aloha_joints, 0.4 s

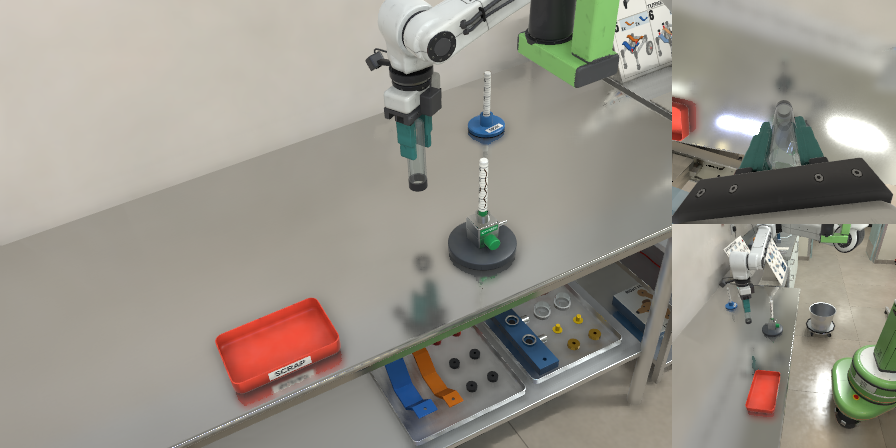R joints 26 97 -106 117 89 -73 -116, 780 183 182, 0 -1 -100, 44 -90 0, 33. Torso joints 470. Base. Camera -91 631 856, 73 -24 -65, -40 -91 -12
[0.455, 1.685, -1.845, 2.039, 1.551, -1.280, -2.022, 0.35, 0.470, 0.000, 0.000, 0.000]

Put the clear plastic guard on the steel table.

[0.428, 1.564, -1.968, 1.984, 1.392, -1.216, -1.881, 0.25, 0.470, 0.000, 0.000, 0.000]
